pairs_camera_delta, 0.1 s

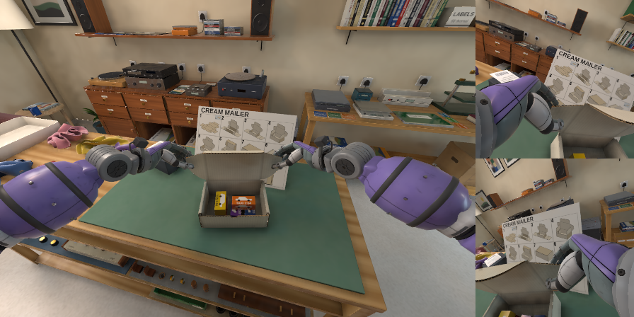R 123 8 584, -77 40 50, 19 -60 78, 32, tips 15 23 124, 21 69 125, 4 71 125, -12 72 121. L -154 9 580, 77 38 52, 23 60 -77, 30, tips 15 -25 124, 21 -70 125, 4 -69 125, -13 -70 121. Base. Head 0 38. Camera 1374, 0 -79 -62

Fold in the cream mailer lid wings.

R: position x=-2 y=+1 z=+1 grip=-17 thumb thumb_x=+1 thumb_y=+8 thumb_z=-1 index index_x=+0 index_y=-4 index_z=-1 middle middle_x=+0 middle_y=-4 middle_z=-1 ring ring_x=+0 ring_y=-1 ring_z=+0 | L: position x=+1 y=+1 z=+1 rotation rx=+0.0 ry=-0.1 rz=+0.0 grip=+2 thumb thumb_x=+0 thumb_y=+1 thumb_z=+0 index index_x=+0 index_y=-1 index_z=+0 middle middle_x=+0 middle_y=+0 middle_z=+0 ring ring_x=+0 ring_y=+0 ring_z=+0 | head pan=-0.1 tilt=+0.0
